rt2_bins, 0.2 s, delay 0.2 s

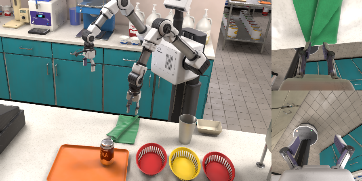R 547 -282 1051, 0 0 -100, 0 -100 0, 96. L 516 175 952, -1 -6 -100, 61 -79 4, 36. Camera 1460 1384 1904, -55 -69 -47, -80 60 6

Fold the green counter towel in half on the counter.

0 128 128 128 128 128 128 0 165 130 128 131 127 107 159
